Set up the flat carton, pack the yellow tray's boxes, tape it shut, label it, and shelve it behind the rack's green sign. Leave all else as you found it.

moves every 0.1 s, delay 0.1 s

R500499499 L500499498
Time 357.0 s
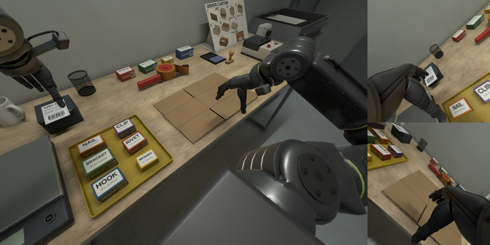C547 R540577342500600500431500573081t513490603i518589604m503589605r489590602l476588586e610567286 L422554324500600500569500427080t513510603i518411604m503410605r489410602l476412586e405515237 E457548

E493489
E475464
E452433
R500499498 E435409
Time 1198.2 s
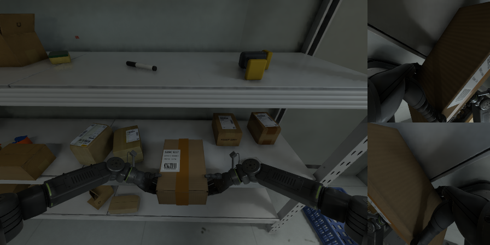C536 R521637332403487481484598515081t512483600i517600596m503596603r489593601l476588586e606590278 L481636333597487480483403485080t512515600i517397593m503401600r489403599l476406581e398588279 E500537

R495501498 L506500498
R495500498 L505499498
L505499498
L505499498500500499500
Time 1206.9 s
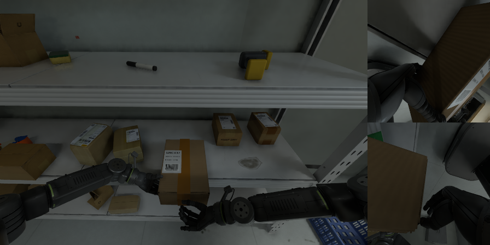C536 R502636308407491535480593470012t513522605i517547606m503545605r490547602l476590584e607576285 L483637333597487480484403484080t512515600i518396594m503401601r489403599l476406581e398589279 E500537

Rt500505500i500495500r500495500
Rt500504500 Lr500510503
Rt500505500
Rt500505500 Lt502483504i500502501m500512503r500507503
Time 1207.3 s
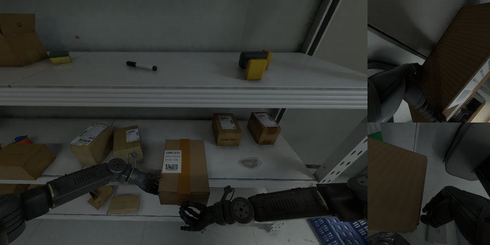C536 R502636308407491535480593470002t513527605i517542605m503542605r490542602l476590584e607576285 L483637333597487480484403484080t512515600i518396594m503401601r489403599l476406581e398589279 E500537

Rt500505500 L500498498t501494502i500501500m500504501r500502501
R501499500t500505500 L500497498t500501500i500499500m500499500r500499500
R502499500t500505500 L499497499t498502499i500499499m500499499r500499499l500499499
R502499501t500505500 Lt502503499i500498499m500499499r500500499l500499499
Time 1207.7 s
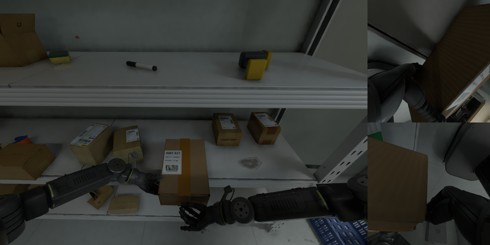C536 R502636308407491535480593470000t511534604i518542605m503542605r490542602l476590584e607577285 L483637333597486480483403484080t511516600i518395593m503398600r489399597l476404580e398589279 E500537

R502499504t502502499i500496498m500499499r500499500l500498501 L498499499t501503498i500498498m500499498r500500499l500499499
R501499506t503513495i499489496m500495498r500496500l500497502 L497500499t500506497m500494495r500496496l500495495
R502499508t505523487i498483492m501492495 L497500499t500512491i500498498m500493492r500491491l499491490
R502499510t506528483i498482490m501491495l500499500 L497499499t501511492i500497499m500493492r500492492l499491490
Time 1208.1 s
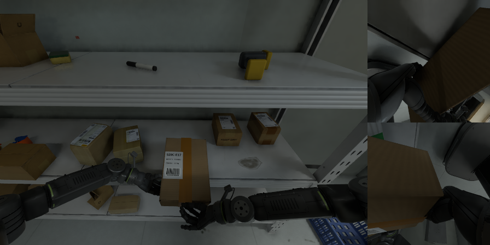C536 R502636310407491535480593470000t511537603i518541605m503541605r490539603l476588586e608577284 L482637333597486480482403484080t512523596i518392591m503392594r490392591l476399575e398589279 E500537

R502498512t506526484l500499501 Lt501508494i500498499m500494492r500495494l498494493
R502498514i497482490m500491495 L498498499t501503497i499500500r500497496l499498498
R501498517t505519490i498485493m500492496l500502499 Lt500502498m500499498r500499500
R501498519i498487494r500504500l500501500 Lm500502502r500501502
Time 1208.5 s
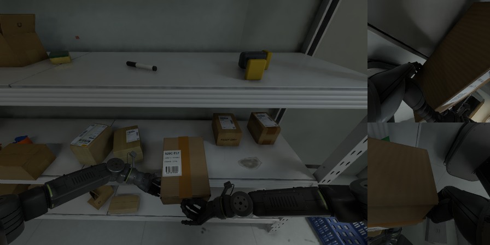C536 R503636314407491535480593470000t511540602i518540605m505542605r490538602l476588586e608579284 L481637333597486480483403484080t513530590i519388588m503386587r489387585l474394569e398589279 E500537

R500499521i498486493r500503500l500499500 Lm500503504r500502503
R500498522t504514493i498488495m498493497r499500500 L500499498i498503503
R500499522t503509496i499492496m498494497r500498500l500499501 L498500498m500503503
R500499522t503507497i499496498m499495497r500502500l500498501 L496500497i499503503
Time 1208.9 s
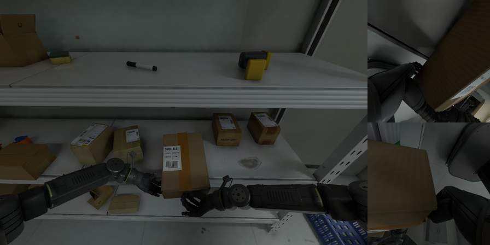C536 R503636320407491535480593470000t510539602i518538604m503542606r489539602l477585587e607581284 L481637333597486480483403484080t513531589i517389590m504389590r490389588l474394569e398589279 E500537

R500500522t504508497 L492500495i500502501m500501501
R500500522t503510496i498497499r500503500l499500500 L489499493i501500500
R500500521t504511495i499494497m500495497l499504498 L487499492i501499499m500499500
R500500521t504512495i499492497m500494497 L487499491
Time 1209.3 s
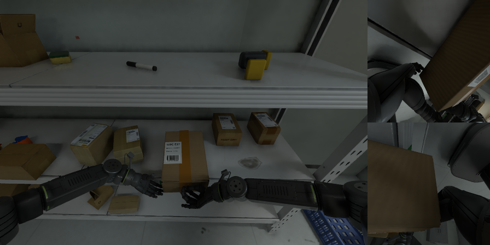C536 R503636327407491535480593470000t510539602i517540605m503543605r490542602l476585587e605582284 L478637331597486480483403485080t513531589i518391591m504390591r490389588l474394569e396588277 E500537

R500499520t504513494i499491496 L487499491
R500499519t505514494 L488499490
R500499518t506515493i500491496m501493497l500499500 L489499487e490493492
R500499519t506516492m501493496 L491499482
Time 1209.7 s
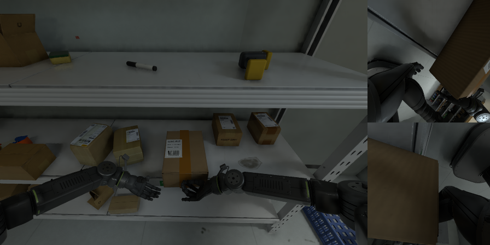C536 R503636333407491535480593470000t509540602i516539604m502543606r490542602l476587586e603584286 L474636328597486480483403485080t513531589i518390590m504389591r490389588l474394569e392587273 E500537

R501500520t506517492i500490495l501500500 L494499478
R501500520t505517491m502492496l500503498 L495500475
R500500519 L496500474
R500500519t506518490i499489495l500499501 L496500475
